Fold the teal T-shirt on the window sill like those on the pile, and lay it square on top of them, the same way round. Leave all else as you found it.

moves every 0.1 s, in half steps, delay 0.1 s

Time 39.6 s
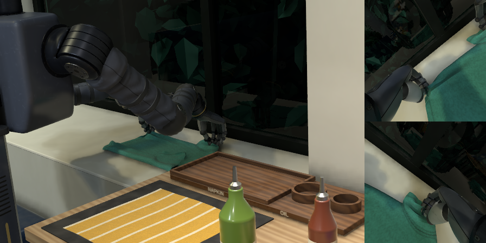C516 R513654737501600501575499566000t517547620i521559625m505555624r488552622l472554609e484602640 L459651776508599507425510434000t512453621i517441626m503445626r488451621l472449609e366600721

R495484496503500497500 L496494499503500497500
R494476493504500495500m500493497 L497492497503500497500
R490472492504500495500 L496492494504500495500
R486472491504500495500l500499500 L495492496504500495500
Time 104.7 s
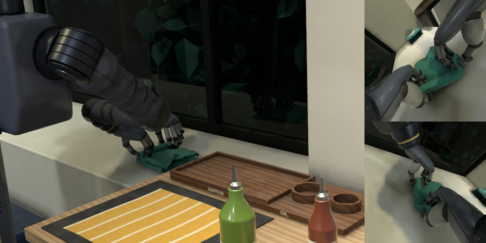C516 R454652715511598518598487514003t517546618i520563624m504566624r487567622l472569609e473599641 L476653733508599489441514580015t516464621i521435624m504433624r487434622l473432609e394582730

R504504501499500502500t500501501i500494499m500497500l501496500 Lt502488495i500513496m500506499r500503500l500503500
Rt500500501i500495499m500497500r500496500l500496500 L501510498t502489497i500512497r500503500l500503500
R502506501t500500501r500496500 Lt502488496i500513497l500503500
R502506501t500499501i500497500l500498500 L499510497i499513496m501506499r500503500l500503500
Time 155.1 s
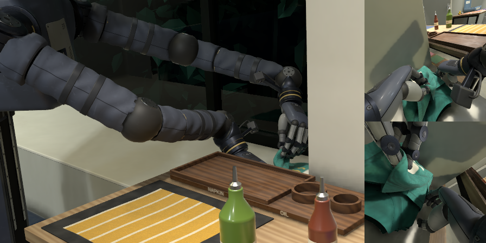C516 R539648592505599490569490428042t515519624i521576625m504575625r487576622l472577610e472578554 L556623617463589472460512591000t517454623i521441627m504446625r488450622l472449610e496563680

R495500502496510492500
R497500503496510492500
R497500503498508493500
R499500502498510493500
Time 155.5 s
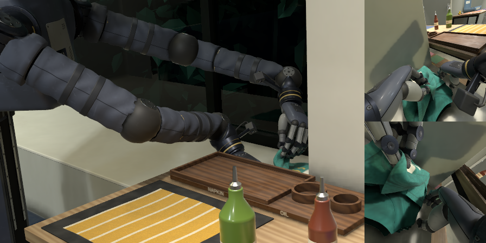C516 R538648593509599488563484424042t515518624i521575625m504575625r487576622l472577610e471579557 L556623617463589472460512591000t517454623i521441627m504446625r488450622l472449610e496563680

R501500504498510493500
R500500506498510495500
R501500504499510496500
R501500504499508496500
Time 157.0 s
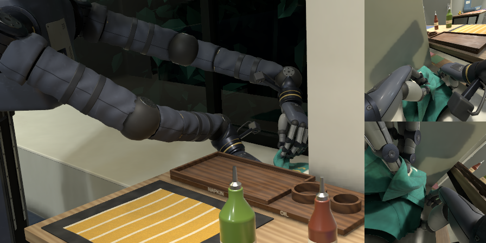C516 R539648594515598485553479418042t514518624i521575625m504575625r487576622l472577610e470580563 L556623617463589472460512591000t517454623i521441627m504446625r488450622l472449610e496563680

Rt501500500
Rt501503500i500497500m500498500r500498500l500498500
R501500498t501508500i500496500
Rt502519496i500490498m500495499
Rt503529492i500485496m500492498
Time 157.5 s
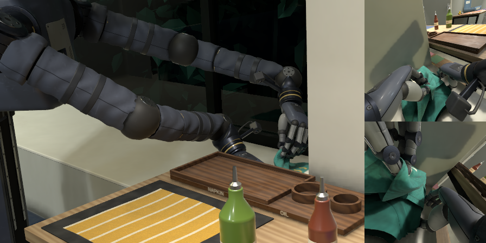C516 R540647594515598485553479418040t514519624i521574625m504574625r487575622l472577610e470580564 L556623617463589472460512591000t517454623i521441627m504446625r488450622l472449610e496563680

Rt500498500i500499500m500497500r500497500l500498500
R502500501t499492503i500503502m500501501r500492500l500492500
Rt499493503i500502502m500500501r500491500l500491500
Rt501508499i500494499m500497500
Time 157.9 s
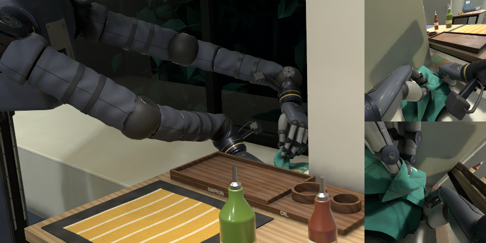C516 R540648594515598485553479418022t515531622i521567625m504569625r487571622l472573610e470580564 L556623617463589472460512591000t517454623i521441627m504446625r488450622l472449610e496563680

Rt502517495i500490497m500495498
R502500501t503524491i500487496m500492498r500497500l500497499
Rt501512496i500493498m500495499r500497500
Rt500503500i500497500r500497500l500497500
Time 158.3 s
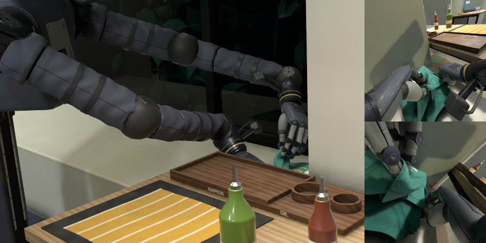C516 R541648594515598485553479418002t516544619i521558623m504565623r487564622l472566609e470579564 L556623617463589472460512591000t517454623i521441627m504446625r488450622l472449610e496563680

Rt500503499i499495499m500499500r500497500l500497500
R501498498t501505498i499493498m500498500r500497500l500497500
R503498499t501507498i499492498m500497500r500497500l500497500
Rt501508497i500492498
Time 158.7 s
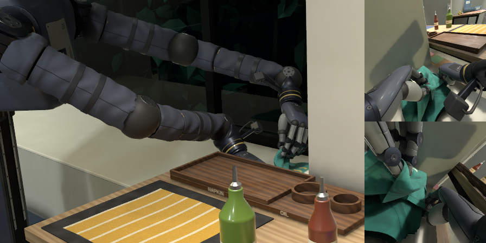C516 R541648594515598485553479418000t516545620i521559624m504562623r487561622l472562609e470579564 L556623617463589472460512591000t517454623i521441627m504446625r488450622l472449610e496563680

Rt501509497i500491498m500497500r500498500l500498500
R500500500t501511496i500490497m500497500r500498500l501498500
Rt501512495i499489496m500497499r500498500
R502500501t502513494i499488495m500497499r500497500l500497500
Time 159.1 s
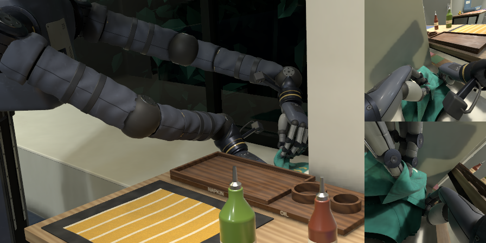C516 R541647594515598485553479418000t516546620i521559625m504557623r487557622l472559609e470579564 L556623617463589472460512591000t517454623i521441627m504446625r488450622l472449610e496563680

Rt502514493i499487495m500497499
Ri500486495
Rt502515493
Rt502512495i500487496
Rt501506498i499491497m500501501r500499500l500499500
Rt501506498i499490497
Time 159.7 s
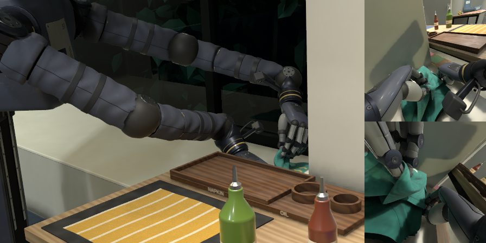C516 R541647594515598485553479418000t516547621i522558625m504555623r487554622l472556609e470579565 L556623617463589472460512591000t517454623i521441627m504446625r488450622l472449610e496563680

Rt501508497i499489496m500500501l501498500
Rm500499500r500499500
Rt501510496i499488496
hold
Rt501511495i498487495m500498499
R498498499500498500500t501512494r500499500
R494492498500496500500t502513494i499486495
R493488495500494500500t502514494
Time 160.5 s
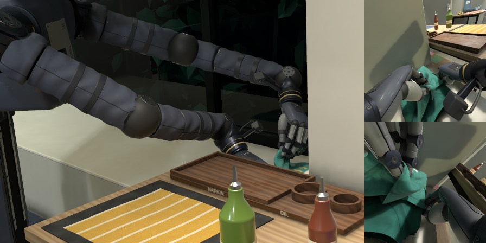C516 R541647594515598485553479418000t515547621i521558626m504554623r487552622l473554609e470579564 L556623617463589472460512591000t517454623i521441627m504446625r488450622l472449610e496563680

R493484495500492500500i499485495
R492482497500490500500t502515493i498485494m500498499
R494482500501490498500t502516493i498484494l500499500
R497480501501490498500t503517492m500497499r500499500e506490472
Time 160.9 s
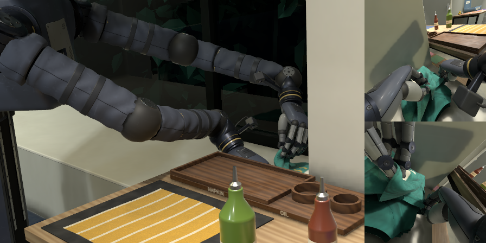C516 R540644594516598486559479422000t515547621i521558626m504553623r487552622l473554609e471579558 L556623617463589472460512591000t517454623i521441627m504446625r488450622l472449610e496563680

R499478502503488499500i499483493
R499478502505488498500t503518491i499482493m500497499l500499500
R499480504507488498500
R501480504507488498500t503519490i499481493m501497499
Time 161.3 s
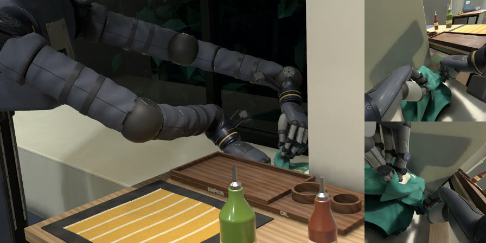C516 R539639594519598490565480426000t515548621i521558626m504553623r487551622l473553609e472578552 L556623617463589472460512591000t517454623i521441627m504446625r488450622l472449610e496563680

R501482504507490498500t503520490m501496499r500499500
R502484507510490497500t503520489i497481492
R504484508510490497500t503521489i496481492l500499500
R507486511508490496500m500495498
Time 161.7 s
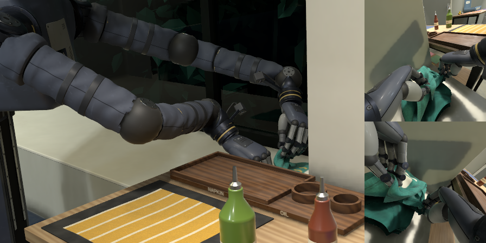C516 R540635596521598498570484431000t514549621i521557626m505553624r487550622l473553609e472577546 L556623617463589472460512591000t517454623i521441627m504446625r488450622l472449610e496563680

R508488514507492498500t506522488i500480491
R508492514507494498500i500479491m500494497
R507494511505496498500t506523487
R504498506503498499500i500478491
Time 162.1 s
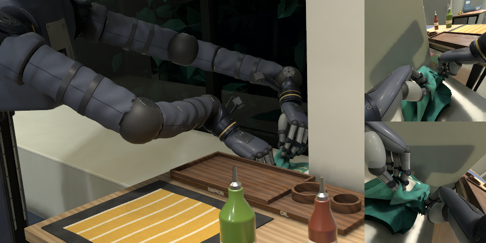C516 R541633598522597504574486434000t513549621i520557626m504553624r487550622l473552609e472576544 L556623617463589472460512591000t517454623i521441627m504446625r488450622l472449610e496563680

Rt507524487
Rr500499500
Rt506524486i499478490m501494497
Rl500499500
hold
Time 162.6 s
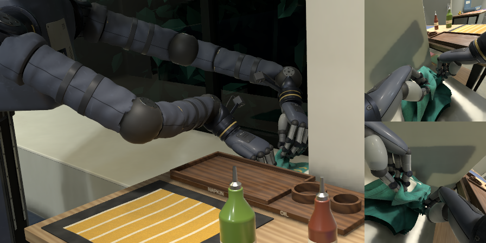C516 R542633599523597505574486434000t514549621i522557626m504552624r487549622l473552609e472576544 L556623617463589472460512591000t517454623i521441627m504446625r488450622l472449610e496563680

Rt505524486
hold
R499498502503500499500
R500494506503498499500 L502498501
R500492511503496497500 L504496501499502502500
R502492513504496495500
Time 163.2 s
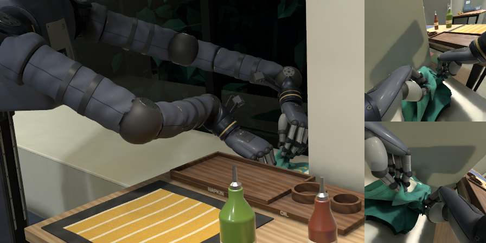C516 R542632600523597506574486434000t514549621i522557626m504552624r487549622l473551609e472576544 L556623617463589472460512591000t517454623i521441627m504446625r488450622l472449610e496563680

R502494513506496496500e503494497 L504496501
R502494513505496498500 L504496501
R503496514505494498500 L504496501497502501500
R505498515506494496500
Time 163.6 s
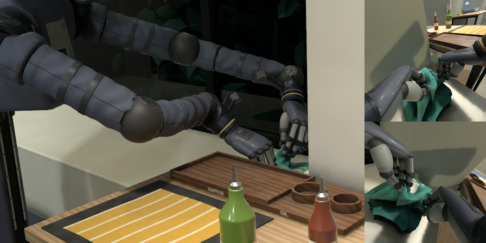C516 R542631603526596510576487436000t514549621i522557626m504552624r487549622l473551609e473575544 L557623617462588472461512591000t517454623i521441627m504446625r488450622l472449610e497563678

R508502514504496495500 L503496499
R507504515503496497500 L502496501
R506506517503496497500
R507506515505494498500 L501500503
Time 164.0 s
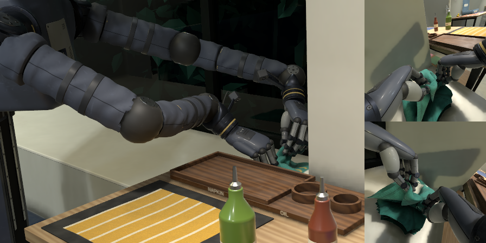C516 R544631606527595514578487439000t514549621i522557626m504552624r487549622l473551609e473576545 L557622617461588472462512592000t517454623i521441627m504446625r488450622l472449610e497562676

R506508513503496497500
R507508509503498499500 L502498501
R507510511501498498500
R507510511501496498500 L502498501
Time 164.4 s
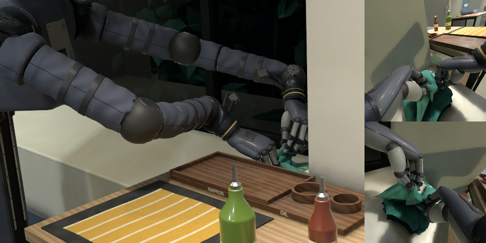C516 R545633609528594518580487441000t514549621i522557626m504552624r487549622l473551609e472576546 L557622617461588472462512592000t517454623i521441627m504446625r488450622l472449610e498562676

R504512508
R504512506
R503512503
R501510503
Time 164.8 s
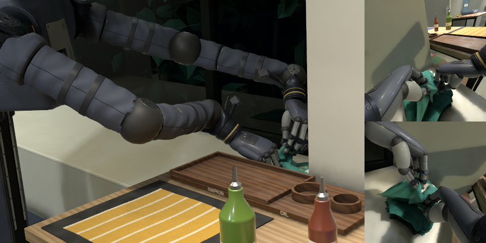C516 R547636611529594518581487442000t514549621i522557626m504552624r487549622l473551609e472577549 L558622617461588472462512591000t517454623i521441627m504446625r488450622l472449610e498562675

hold
hold
hold
R499500502t505520489i498481492m500496498r500501500l500502500
Rt503504497i499492496m500503500r500508500l499506501
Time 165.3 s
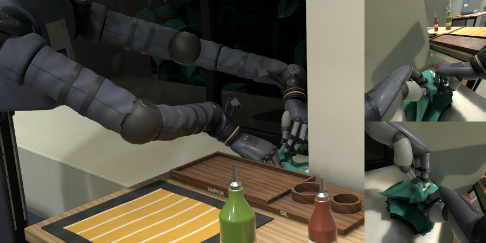C516 R547637611529594518581487442000t514549621i522557626m504552624r487549622l473551609e472578549 L558622617461588472462512591000t517454623i521441627m504446625r488450622l472449610e498562675

R499498502t501485503i498505499m500508501r500512500l499513501
R499498502t500478503i498510499m500513501r500515500l499514500
R499498502t501476504i498510499m500511501r500511500l501511499
R499498502t500486502m500507501r500507500l501507499
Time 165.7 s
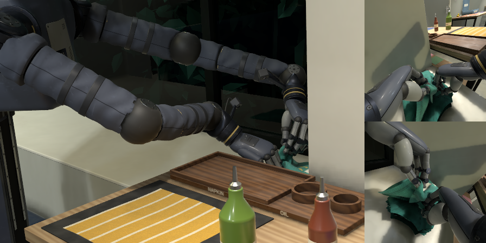C516 R547637612529594518581487442006t515539623i521560625m504559624r487560622l472562610e472578550 L558622617461588472462512591000t517454623i521441627m504446625r488450622l472449610e498562675

Rt500496500i500502500
R498496499t500501500
R498494499
R500492500499500502500
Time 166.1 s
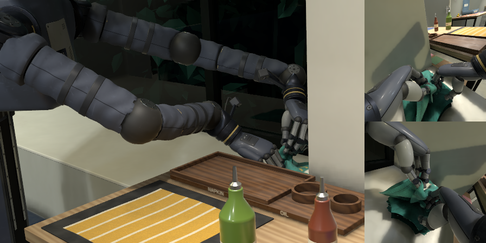C516 R547636612529594518581487442025t515526624i521567625m504566625r487567622l472569609e472578550 L558622618461588472462512591000t517454623i521441627m504446625r488450622l472449610e498562675

R498488499499498502500
R497482497497498501500
R494474493495496502500e510482484
R491466490495494502500e510478478
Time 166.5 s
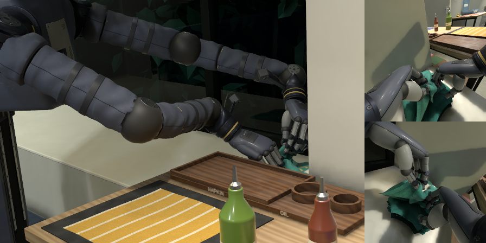C516 R546634612528594518581487443024t515527624i521567625m504566625r487567622l472569609e472577548 L558622618461588472462512591000t517454623i521441627m504446625r488450622l472449610e498562675

R488466485495494502500
R485468482494494504500
R485470477494494504500 L500500500
R484470475494494504500
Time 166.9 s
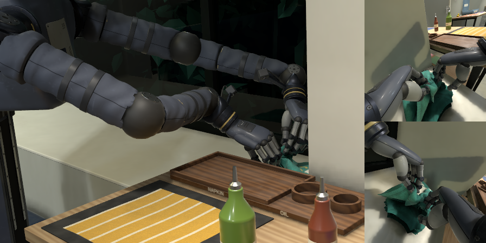C516 R543627609525596515584486447024t515527624i521567625m504566625r487567622l472569609e474573543 L558622617461588472462512591000t517454623i521441627m504446625r488450622l472449610e498562675

R484474473494496504500
R484476473494496504500
R487476472494494504500
R493478468495494502500e502478467
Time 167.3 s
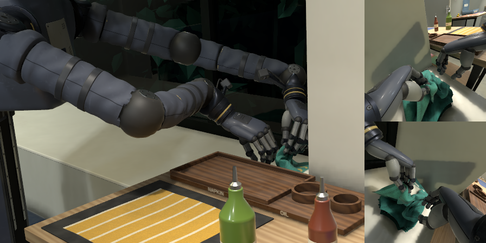C516 R540621603522597512586486451024t515527624i521567625m504566625r487567622l472569609e474570536 L558622618461588472462512591000t517454623i521441627m504446625r488450622l472449610e498562675

R497484473497496503500
R498490482497496503500
R499494491
hold
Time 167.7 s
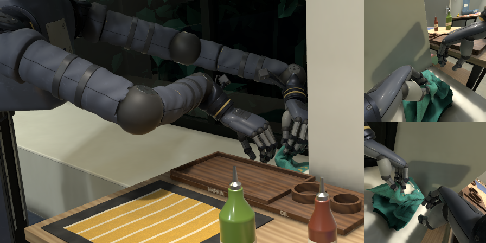C516 R539617597520598509588487455024t515527624i521567625m504566625r487567622l472569609e474567530 L558622617461588472462512591000t517454623i521441627m504446625r488450622l472449610e498562675

R500500500
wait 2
R501496498 L497500501
R499490496498496499500 L496502501
R498482493496494499500 L494504500501498498500
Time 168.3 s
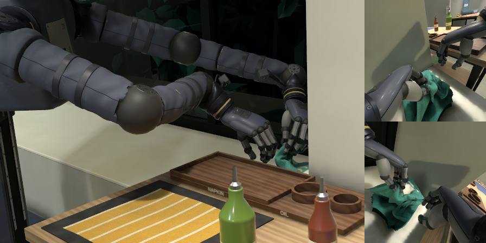C516 R539617597519598509588487455024t515527624i521567625m504566625r487567622l472569609e474566530 L558622618461588472462512591000t517454623i521441627m504446625r488450622l472449610e498562675

R499478491496492501500 L492504499
R500474489496492501500 L489504500501496496500
R500474489494490500500 L488506498502494494500
R499476491494490500500 L485506499503494492500
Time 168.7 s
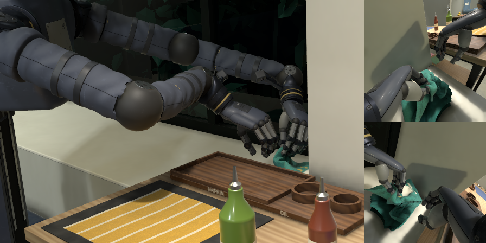C516 R539612595519598507591485460024t515527624i521567625m504566625r487567622l472569609e474564527 L556623617463588472460512591000t517454623i521441627m504446625r488450622l472449610e496563681

R501476492496492501500 L482506496503494492500
R501478492496492499500 L482508496503494492500
R499482491496492499500 L481508493503492492500
R499486491 L479506492503492491500
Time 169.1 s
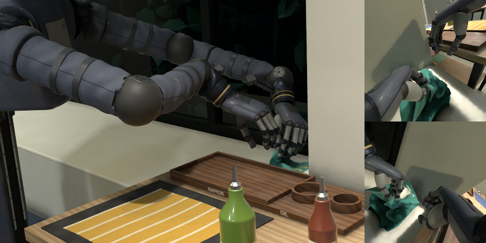C516 R539607593519598505593483467024t515527624i521567625m504566625r487567622l472569609e474560524 L553624617469591472457512589000t517454623i521441627m504446625r488450622l472449610e493564690

R500488494497496501500 L476506489504490489500
R499490496497496501500 L476508489507490488500
L474508489507490488500
R499496496500498500500e502490494 L477508487507488488500e497478526
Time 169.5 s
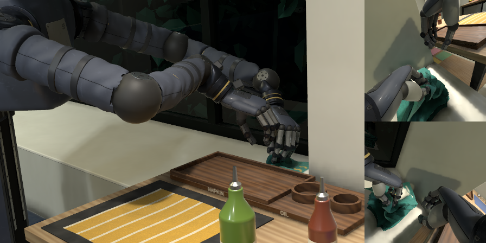C516 R539605592519598503594483471024t515527624i521567625m504566625r487567622l472569609e474559522 L549626615478594474452513587000t517454623i521441627m504446625r488450622l472449610e491564698

R499498496498498499500 L475510487507488488500
R501498496498498499500 L473510486507490488500
R499498497 L471514485507490486500
R499496496500498500500 L471514485507488486500
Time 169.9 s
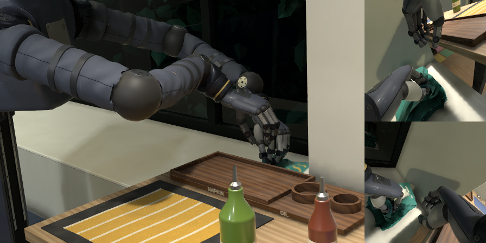C516 R539604591519598503594482472024t515527624i521567625m504566625r487567622l472569609e474557521 L544628612489597478446513583000t516454623i521441627m504446625r488450622l472449610e491559702

L471514485509490488500
R501498498500498500500 L478516490508492490500
L488516493506492489500e494518498
R501498498499498502500 L496516499505492491500
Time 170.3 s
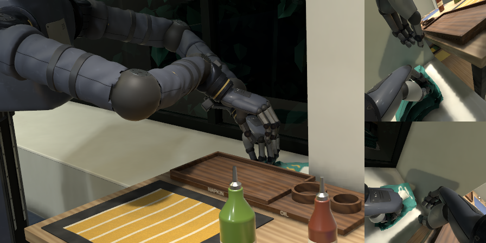C516 R539604590519598503595482474024t515527624i521567625m504566625r487567622l472569609e474557521 L538632609500599483441513580000t516454623i521441627m504446625r488450622l472449610e491557703

L501514498505494493500
L501514498505496493500
R498500499 L502512501504498495500
L501510503503498497500
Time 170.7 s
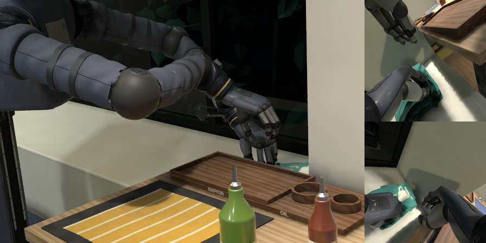C516 R539603590518598503595483474024t515527624i521567625m504566625r487567622l472569609e474556520 L538635609507599487438514577000t516454623i521441627m504446625r488450622l472449610e490561702

L502506501
hold
hold
hold
Lt500492497i500511496m500502499r500498500l500498500
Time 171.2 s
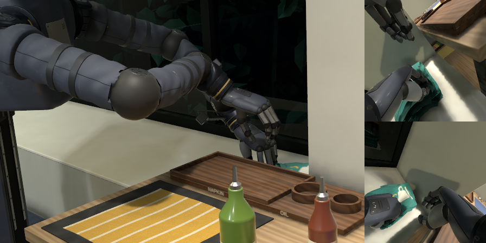C516 R539603590518598503595483474024t515527624i521567625m504566625r487567622l472569609e474556520 L539636609508599488438514577000t516454623i521441627m504446625r488450622l472449610e489563702

L499502502t499505500i500501498m500494500r499490501l498491501
Lt499519502i500490499m500488500r500484501l498482501
Lt498524502i500486499m500488500r500481501l500483500
Lt499521501i500486500m500487501r501488499
Lt500510500i500493500r500492499l501493499
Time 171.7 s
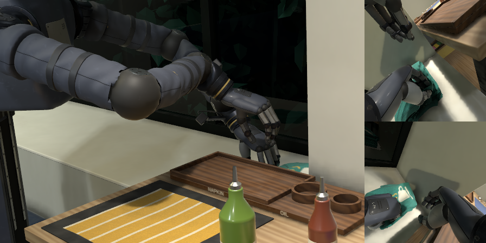C516 R539603590518598503595483474024t515527624i521567625m504566625r487567622l472569609e474557520 L538637609508599489438514577019t515469624i521434626m504436625r487436623l471434611e489563702

Li500498500r500496499l501495499
Lm500498500
hold
Ll500499500
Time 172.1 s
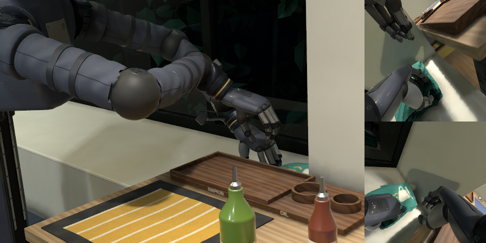C516 R539603590518598503595483474024t515527624i521567625m504566625r487567622l472569609e474557520 L538637609508599489438514577036t515479624i521427625m504428625r488428622l472426609e489563702

hold
L500502500
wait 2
L497502501
hold
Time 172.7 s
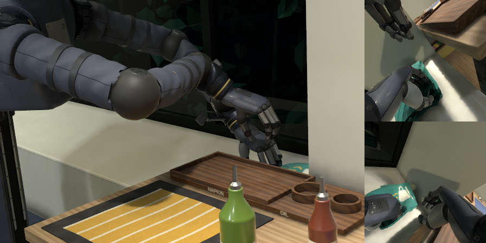C516 R539603590518598503595483474024t515527624i521567625m504566625r487567622l472569609e474557520 L538637609508599489438514577036t515479624i521427625m504428625r488428622l472425609e489563702

L499498502
L499494504
L497488503
L499482502
